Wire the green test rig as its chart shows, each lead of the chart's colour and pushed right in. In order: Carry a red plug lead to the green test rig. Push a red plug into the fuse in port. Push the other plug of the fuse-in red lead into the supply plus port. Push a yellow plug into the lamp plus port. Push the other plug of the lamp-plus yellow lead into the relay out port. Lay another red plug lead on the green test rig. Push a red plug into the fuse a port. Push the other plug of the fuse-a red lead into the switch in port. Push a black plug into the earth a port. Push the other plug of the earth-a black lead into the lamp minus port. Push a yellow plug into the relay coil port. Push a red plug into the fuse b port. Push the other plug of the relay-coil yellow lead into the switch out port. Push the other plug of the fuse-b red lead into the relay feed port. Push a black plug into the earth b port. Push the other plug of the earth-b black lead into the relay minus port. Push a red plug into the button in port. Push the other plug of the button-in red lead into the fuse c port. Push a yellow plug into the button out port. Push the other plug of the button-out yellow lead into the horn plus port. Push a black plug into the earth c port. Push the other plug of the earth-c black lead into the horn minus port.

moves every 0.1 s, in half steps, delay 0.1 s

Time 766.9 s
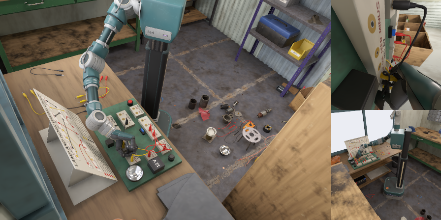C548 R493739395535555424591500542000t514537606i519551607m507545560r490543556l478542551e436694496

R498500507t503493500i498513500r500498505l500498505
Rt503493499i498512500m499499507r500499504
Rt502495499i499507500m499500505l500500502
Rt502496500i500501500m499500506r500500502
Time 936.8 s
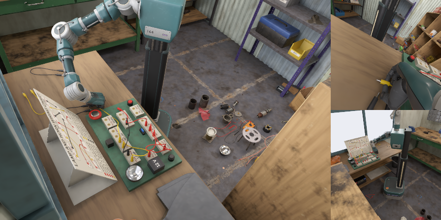C548 R440751477492599513587500550000t518535605i519557607m506543571r490540563l479539557e399678526

Rt501508497m500500497r500500497
Ri501492496m500500497r500500497l500500498
Rm500500497r500501497l500500498
hold
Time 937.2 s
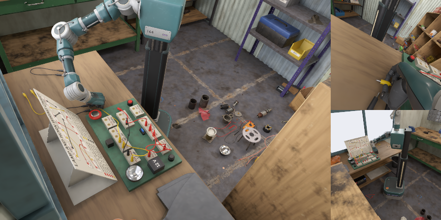C548 R440751477492599513587500550000t518535605i519557607m506543567r490540559l479539554e399678526

Rm500500497r500501498l500501498
hold
hold
R503488501m500501498r500501498l500501499
R504476499
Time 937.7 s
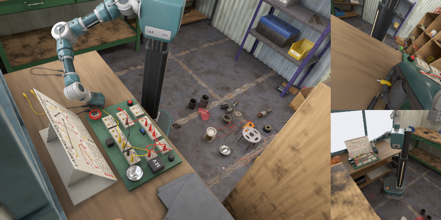C548 R440751477492599513587500550000t518535605i519557607m506543564r490541558l479540552e399678526

R507460496503502501500e493482492
R510448492505502502500r500502499l500501499
R514440487508502506500
R518436485511500507500
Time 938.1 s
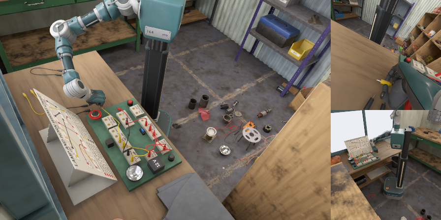C548 R441742476491598516587500549000t518535605i519557607m506544563r490543556l478542551e398674524

R521434482513500506500
R523434480513502506500
R526436478510506505500
R527438480508510506500
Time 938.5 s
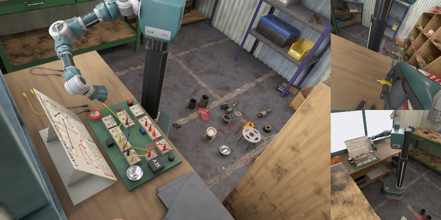C548 R445729472487596524587500548000t518535605i519557607m506544563r490543556l478542551e400672517

R530438483508512504500
R532436487510512503500
R534436488510512503500e507480472
R536436488508512504500
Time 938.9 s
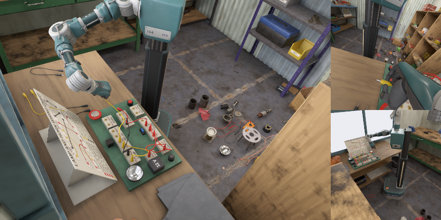C548 R450718469487595530591500542000t518535605i519557607m506544563r490543556l478542551e401670513

R537440485508512504500
R538444483508512504500
R540450480508516504500
R543454479505518502500
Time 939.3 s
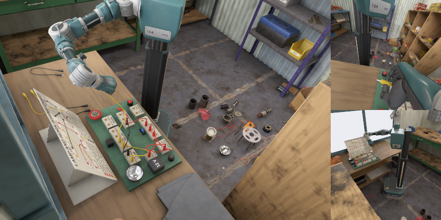C548 R457705466487592536594500534000t518535605i519557607m506544563r490543556l478542551e403667507

R549458481503522501500
R554460486500522500500
R559462488500524500500
R563464485500524500500
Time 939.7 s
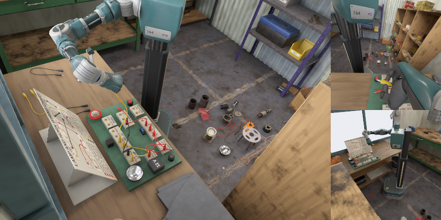C548 R468696462492591540598500518000t518535605i519557607m506544563r490543556l478542551e407665501

R566470484500524500500e514490480
R566476482500524500500
R563482481497524499500
R562488479497526499500
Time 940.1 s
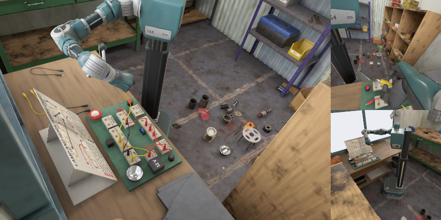C548 R482690458499591541600501501000t518535605i519557607m506544563r490543556l478542551e410663497

R564492478494526500500
R566498477488524502500
R570500476486524503500
R571502474486524503500
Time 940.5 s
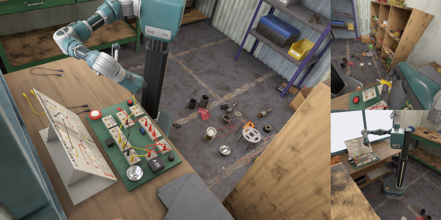C548 R493689453505593537599501486000t518535605i519557607m506544563r490543556l478542551e413664494

R569500474487526505500e521492476
R567502473487526505500
R561506473484524503500
R551510476486522503500
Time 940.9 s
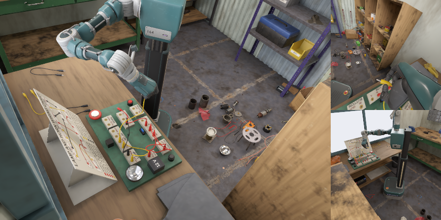C548 R507689447508596528595502468000t518535605i519557607m506544563r490543556l478542551e418663489

R531506485490516501500
hold
R503500501
hold
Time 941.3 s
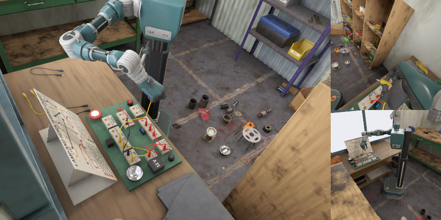C548 R514691443509598520591500458000t518535605i519557607m506544563r490543556l478542551e421663487

hold
R503500501
R503500501
R510500499498500501500t500508497i502491495m500501500
R521500495496502501500
R538500487493506504500
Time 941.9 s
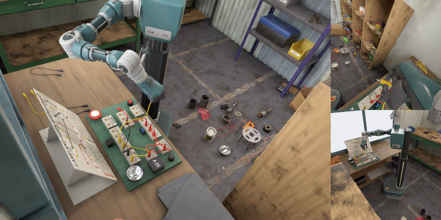C548 R514691443509598520591500458001t518535605i519557607m506545563r490543556l478542551e422663486

R549500481491508505500
R557500476489510506500
R559500476487510506500
R554500473484512508500e543480471
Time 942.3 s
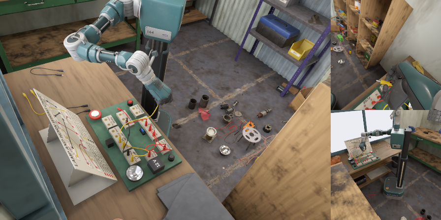C548 R523691438507599514589500453001t517535606i519556607m506545563r490543556l478542551e428662482

R546502474482510510500
R540510476477510514500
R539516478472508518500
R537524477469506521500
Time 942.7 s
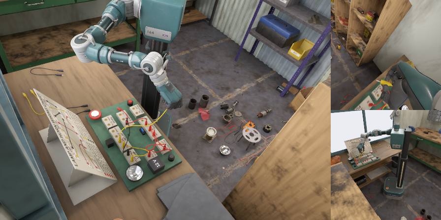C548 R532692432500600502585501447001t517535606i519556607m506545563r490543556l478542551e437658476

R533530474469506521500
R529540473469506521500
R524544477469506521500
R519544481469506521500
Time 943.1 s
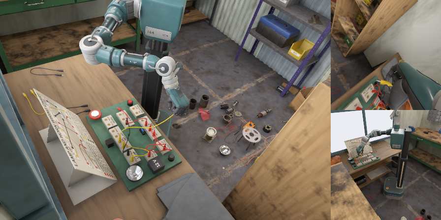C548 R538698426485597481582501443001t517535606i519556607m506545563r490543556l478542551e446657472

R514542485469506519500
R507540489469506521500
R497536492469504521500
R485534494470502523500
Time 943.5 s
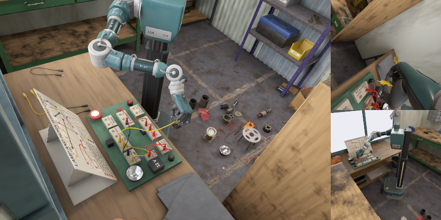C548 R540707421470588462579501439001t517535606i519556607m506545563r490543556l478542551e454660471

R473534494470502523500
R466534495470502523500t502509496i501492496e503508501
R465532495472502522500
R468534494472502522500
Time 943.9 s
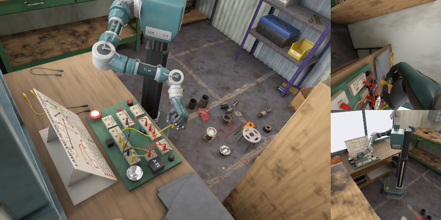C548 R535713419457572446578500438001t517535606i519556607m506545563r490543556l478542551e456662471

R470538493472502522500
R476542491472504522500
R483544489474504517500
R490548489477504512500
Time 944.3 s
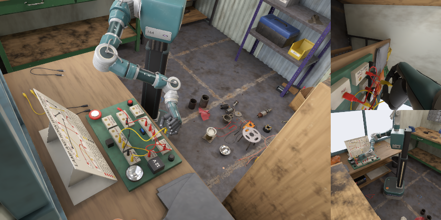C548 R528720416446552434577500436001t517535606i519556607m506545563r490543556l478542551e457666472

R492550490481502506500
R496544493486502503500e515544518
R499534496490502501500
R500518500e506526513
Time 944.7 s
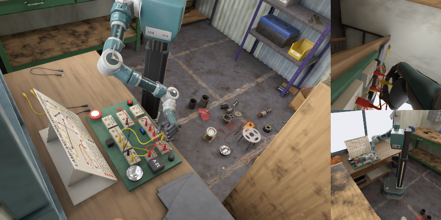C548 R526730414441539429576495435001t517535606i519556607m506545563r490543556l478542551e462676476

R501508502
hold
hold
hold
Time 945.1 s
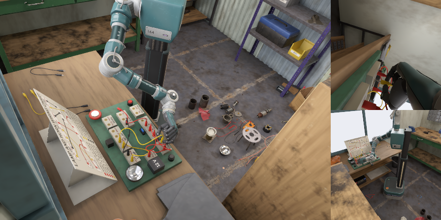C548 R526732414441538428576494435001t517535606i519556607m506545563r490543556l478542551e462678476

R498500501
R494502500499502498500
R494504500499502496500
R494504502499502496500
hold
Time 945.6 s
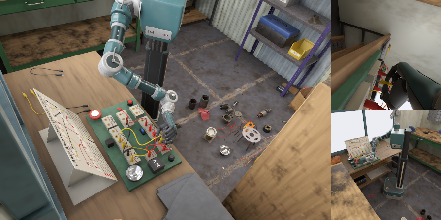C548 R525733413441538429575492434001t517535606i519556607m506545563r490543556l478542551e461678477

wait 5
R501500502
R501502502t503509495
hold
R500502500
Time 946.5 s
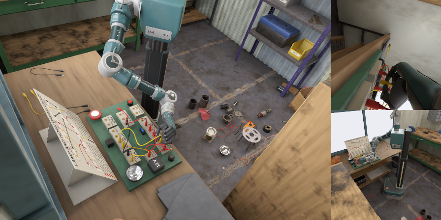C548 R524733414441538429575492434001t518535606i519556607m506545563r490543556l478542551e461679477

R503502501
R501502502
R501504504
hold
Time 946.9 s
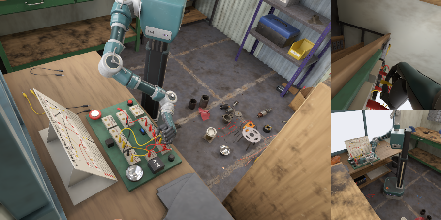C548 R524733413441538429575492434001t519535606i519556607m506545563r490543556l478542551e461679477

R501500502
hold
hold
hold
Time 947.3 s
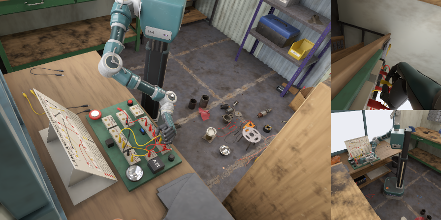C548 R524734414441539429575492434001t519535606i519556607m506545563r490543556l478542551e461679477

hold
hold
R503498501
hold
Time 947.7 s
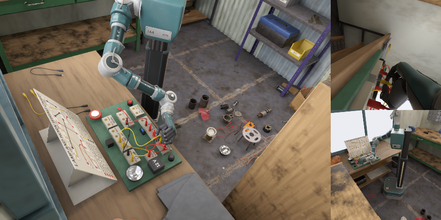C548 R524734414441538429575492434001t519535606i519556607m506545563r490543556l478542551e461679477

hold
hold
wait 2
R498498501
hold
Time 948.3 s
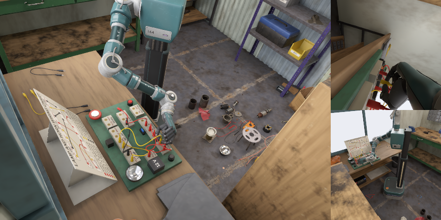C548 R524733414441538429575492434001t519535606i519556607m506545563r490543556l478542551e461679477

hold
hold
R503500501t500509496
hold
R503502501
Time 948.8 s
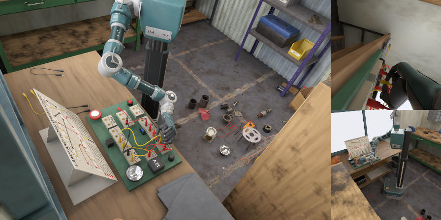C548 R524733413441538429575492434001t518535606i519556607m506545563r490543556l478542551e461679477

R501502504
R501504504
hold
R500502500
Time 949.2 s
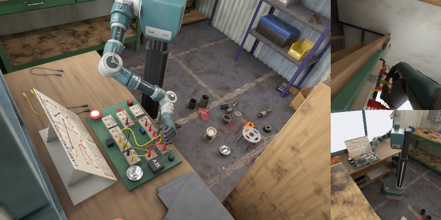C548 R524734414441538429575492434001t518535606i519556607m506545563r490543556l478542551e461679477

R500502500
R500502500
R500502500
hold
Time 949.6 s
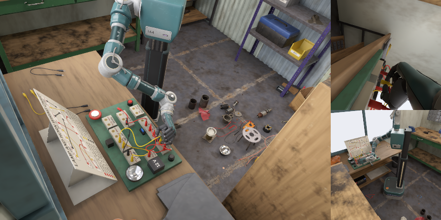C548 R524734413441538429575492434001t518535606i519556607m506545563r490543556l478542551e461679477

R501504502
R501500502
hold
hold
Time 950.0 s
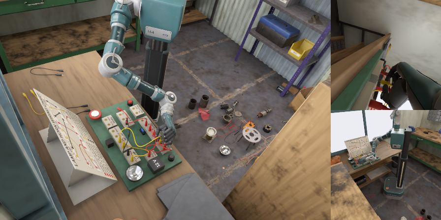C548 R524734413441539429575492434001t517535606i519556607m506545563r490543556l478542551e461680478

hold
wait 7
Rt502513493i502489494
R501502502i502488493
Rt502515492i502487493
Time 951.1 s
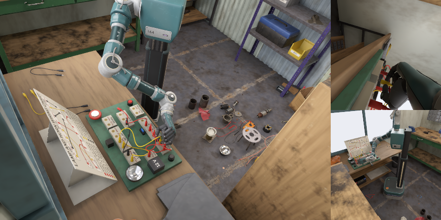C548 R524734413441539429575492434001t518535606i519556607m506545563r490543556l478542551e461679477

Ri502487493
hold
hold
Rt503514493
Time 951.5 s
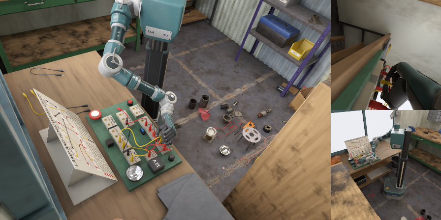C548 R524735413441539429575492434000t517536605i518556607m506545563r490543556l478542551e461680478

hold
hold
R503502501
R503504501
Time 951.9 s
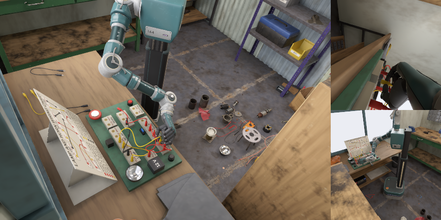C548 R524735413441539429575492434000t517536606i519556607m506545563r490543556l478542551e461680478

hold
R500504500
hold
hold
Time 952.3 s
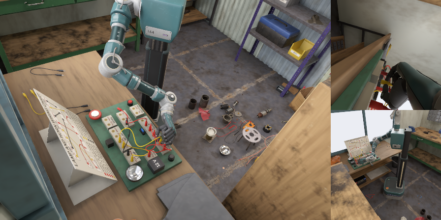C548 R524735413441539429575492434000t517536606i519556607m506545563r490543556l478542551e461680478

hold
R500506500
R500508500
hold
R500504500
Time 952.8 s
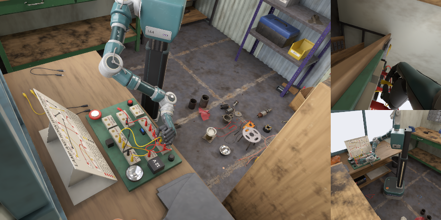C548 R524735413441539429575492434000t517536606i519556607m506545563r490543556l478542551e461680478

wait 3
R500504500
R500506500
hold
R498506501
hold
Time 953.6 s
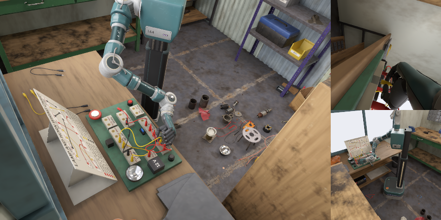C548 R524736413441539429575492434000t517536606i519556607m506545563r490543556l478542551e462680478

hold
hold
R499506503
R499508503
hold
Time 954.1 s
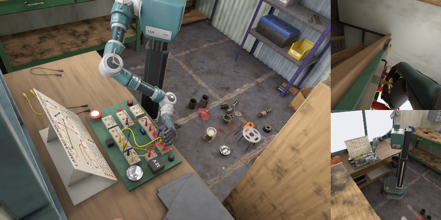C548 R524736414441539429575492434000t517536606i519556607m506545563r490543556l478542551e461681478

Rt504514492i503486492
hold
hold
hold
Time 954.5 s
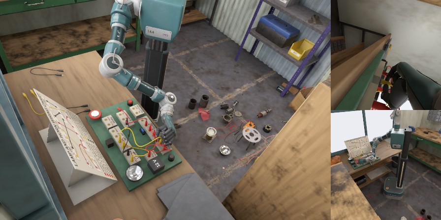C548 R524736414441539429575492434000t517536605i519556607m506545563r490543556l478542551e461681478

R499510503
hold
R499510503
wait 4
R501510502
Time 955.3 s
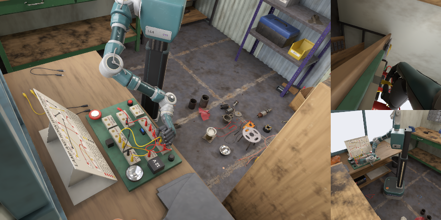C548 R524736414441539429575492434000t517536605i519556607m506545563r490543556l478542551e462681478

R501512502
hold
hold
hold
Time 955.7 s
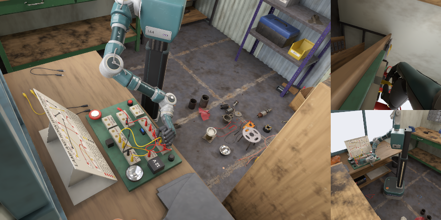C548 R524737414441539429575492434000t517536605i519556607m506545563r490543556l478542551e462681478

hold
hold
R499508503
R499510503
hold
hold
R501510502
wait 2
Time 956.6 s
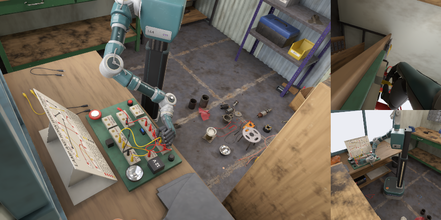C548 R524737414441538429575492434000t517536605i519556607m506545563r490543556l478542551e462681478

R499512503
hold
hold
R499512503t505514493i503486491
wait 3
R499510503
R501508502
R501506502
R501504502
R501502502
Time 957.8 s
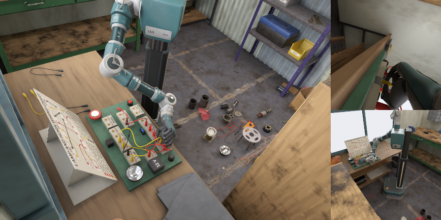C548 R524737414441539429575492434000t517536605i519556607m506545563r490543556l478542551e462682479

R501500502
R501498502
R501496502
hold
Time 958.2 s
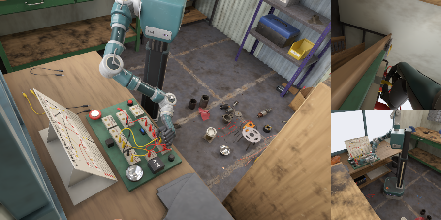C548 R524737414441539429575492434000t518536605i519556607m506545563r490543556l478542551e461681478

hold
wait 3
R501496504
hold
hold
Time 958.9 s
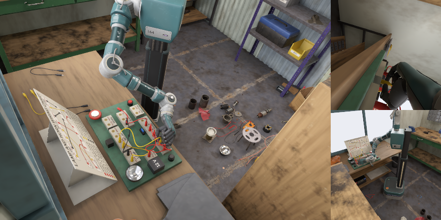C548 R524737414441538429575492434000t519536606i519556607m506545563r490543556l478542551e461681478

hold
R503496501
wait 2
Rt501507497i501492496
R503500501t499500500i500499500
Rt500499500i500501500
